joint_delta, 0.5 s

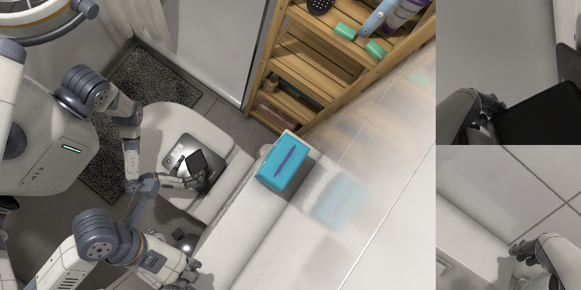R joints 118 14 -77 89 -99 101 -107, 443 22 1126, 0 0 -100, 100 0 0, 96, tips 15 -12 123, 21 106 124, 4 106 125, -13 107 122, -28 104 102. L joints 1 8 -60 66 -65 -94 47, 309 198 601, 8 94 -34, -100 7 -3, 82, tips 16 4 125, 21 -92 126, 4 -94 126, -12 -88 122, -27 -90 109. Torso joints 498. Camera 456 157 1840, -10 13 -99, 81 59 0

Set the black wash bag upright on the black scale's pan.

L510478500448499512526485t498475502i500516500m500512499r500500500l500499500
